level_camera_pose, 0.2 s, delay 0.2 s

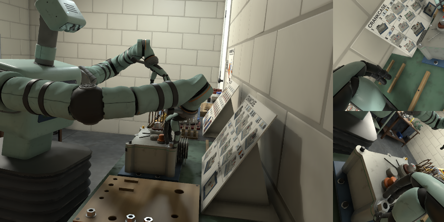R 32 262 884, 0 100 0, -44 0 90, 28, tips 13 19 104, 18 60 105, 4 60 105. L -22 148 1289, 0 100 0, -89 1 46, 66, tips 13 0 105, 20 -79 106, 5 -78 105. Camera 1241, 1 18 98, 100 -6 0
R508565471500600500456500590028t500500500i500500500m500500500 L494537572500600500411501546066t500500500i500500500m500500500

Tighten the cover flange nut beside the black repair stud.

R508565471500600500456500590018t500505501i500495500m500494500 L495537572500600500411501546066m501500500
